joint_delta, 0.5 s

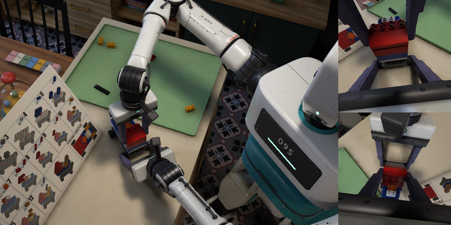R joints -48 109 49 120 -79 84 -45, 373 -337 114, 0 0 -100, 100 -2 0, 63. L joints 75 -12 -102 72 85 -28 -8, 372 -330 19, -1 -77 -64, -100 1 0, 89. Torso joints 351. Base. Camera 658 230 1110, -34 -48 -81, -85 52 5

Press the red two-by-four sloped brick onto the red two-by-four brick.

R502493496501495499494490 L501500500501499500501490 B500500500
